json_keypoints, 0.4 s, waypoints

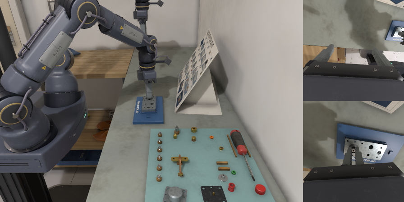R 450 138 903, 1 0 -100, 26 -97 0, 9. L 424 416 1101, 0 0 -100, 0 -100 0, 110. Base. Camera 498 -761 1350, -4 88 -47, 100 2 -4
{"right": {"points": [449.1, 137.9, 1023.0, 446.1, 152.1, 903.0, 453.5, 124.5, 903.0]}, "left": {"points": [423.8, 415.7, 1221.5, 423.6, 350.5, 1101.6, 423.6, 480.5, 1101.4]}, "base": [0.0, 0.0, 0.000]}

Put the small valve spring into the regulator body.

{"right": {"points": [449.0, 137.8, 1015.6, 447.0, 147.8, 895.7, 452.2, 128.5, 895.6]}, "left": {"points": [423.8, 415.9, 1221.4, 423.5, 350.8, 1101.5, 423.5, 480.8, 1101.3]}, "base": [0.1, 0.3, 0.000]}
